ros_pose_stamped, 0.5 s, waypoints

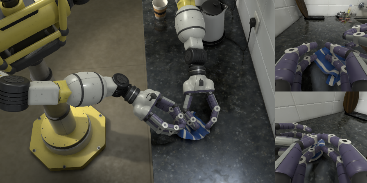R 853 328 946, 83 39 -41, 43 -91 0, 0, tips 30 -7 235, 29 12 236, -29 12 236, -29 -12 236. L 902 432 904, 75 -53 -40, -58 -82 0, 29, tips 29 27 235, 29 -27 235, -29 -30 235, -29 30 235. Camera 1476 -251 2420, -50 30 -81, 60 80 -7
right_pose: {position: {x: 0.8531, y: 0.3277, z: 0.9456}, orientation: {x: -0.818, y: -0.184, z: -0.532, w: 0.117}}
right_gripper: {position: 0.0000}
right_thumb: {thumb_x: 0.0295, thumb_y: -0.0071, thumb_z: 0.2354}
right_index: {index_x: 0.0295, index_y: 0.0115, index_z: 0.2360}
right_middle: {middle_x: -0.0295, middle_y: 0.0123, middle_z: 0.2356}
right_ring: {ring_x: -0.0295, ring_y: -0.0118, ring_z: 0.2357}
left_pose: {position: {x: 0.9017, y: 0.4318, z: 0.9043}, orientation: {x: 0.797, y: -0.253, z: 0.523, w: 0.165}}
left_gripper: {position: 0.0290}
left_thumb: {thumb_x: 0.0295, thumb_y: 0.0272, thumb_z: 0.2348}
left_index: {index_x: 0.0295, index_y: -0.0275, index_z: 0.2347}
left_middle: {middle_x: -0.0295, middle_y: -0.0300, middle_z: 0.2354}
left_ring: {ring_x: -0.0295, ring_y: 0.0300, ring_z: 0.2351}

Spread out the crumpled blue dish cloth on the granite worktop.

right_pose: {position: {x: 0.8533, y: 0.3283, z: 0.9450}, orientation: {x: -0.818, y: -0.183, z: -0.532, w: 0.117}}
right_thumb: {thumb_x: 0.0295, thumb_y: 0.0177, thumb_z: 0.2221}
right_index: {index_x: 0.0295, index_y: -0.0250, index_z: 0.2163}
right_middle: {middle_x: -0.0295, middle_y: -0.0233, middle_z: 0.2169}
right_ring: {ring_x: -0.0295, ring_y: 0.0238, ring_z: 0.2169}
left_pose: {position: {x: 0.8956, y: 0.4238, z: 0.9003}, orientation: {x: 0.798, y: -0.254, z: 0.522, w: 0.165}}
left_gripper: {position: 0.0092}
left_thumb: {thumb_x: 0.0295, thumb_y: 0.0154, thumb_z: 0.2349}
left_index: {index_x: 0.0295, index_y: -0.0181, index_z: 0.2348}
left_middle: {middle_x: -0.0295, middle_y: -0.0180, middle_z: 0.2350}
left_ring: {ring_x: -0.0295, ring_y: 0.0183, ring_z: 0.2349}
